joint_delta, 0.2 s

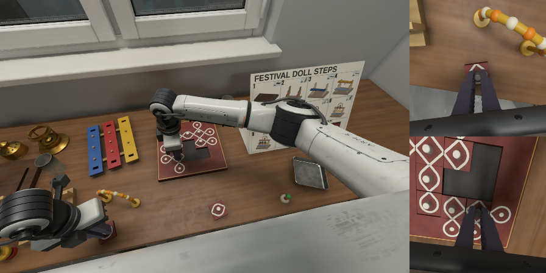R joints 63 4 -81 73 -118 88 -23, 462 25 34, 0 0 -100, -100 0 0, 11. L joints 71 70 -111 136 -124 69 -88, 256 265 25, -1 0 -100, 31 -95 0, 11. Torso joints 364. Base. Head -11 54. Camera 141 -14 583, 57 -11 -81, -20 -98 0

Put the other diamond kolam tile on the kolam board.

R500498500497500500500521 L500500500500500500500497 B500500500
